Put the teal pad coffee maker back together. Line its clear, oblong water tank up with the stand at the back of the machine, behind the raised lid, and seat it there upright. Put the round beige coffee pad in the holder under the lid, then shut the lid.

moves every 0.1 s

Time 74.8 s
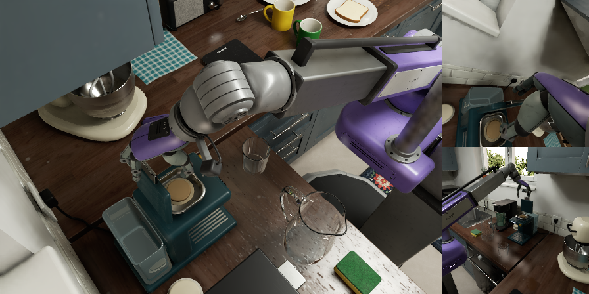C556 R472640328500600504400500501070t515505623i524589623m506590622r491532578l482532570e519600344

R501509501
R500505501
hold
hold
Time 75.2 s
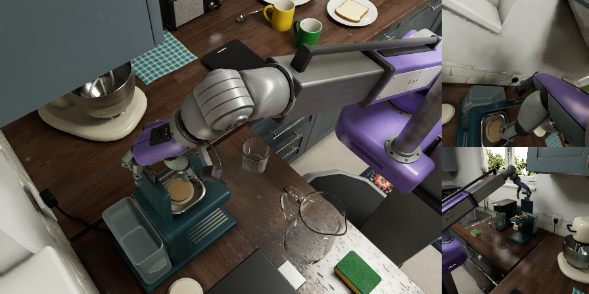C556 R472643328500600504400500501070t515505623i524589623m506590622r491532578l482532570e519603344

hold
R504498504
R507498506
R509499508
R510500509
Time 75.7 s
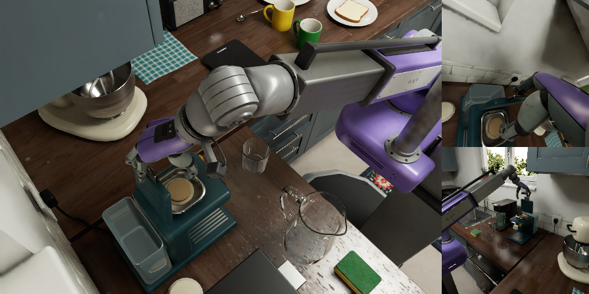C556 R474643330500600504400500501070t515505623i524589623m506590622r491532578l482532570e521603346

R511501510
R512501511m500499501
R514502513
R515504514m500498501
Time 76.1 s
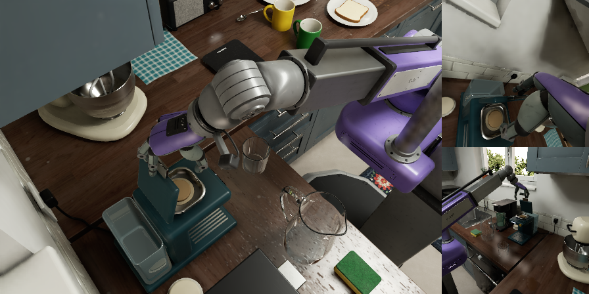C556 R479644334500600504400500501070t515505623i524589623m506590623r491532578l482532570e526604350

R516506514t500501499
R516507514m500499500
R516508515
R516510515m500499499
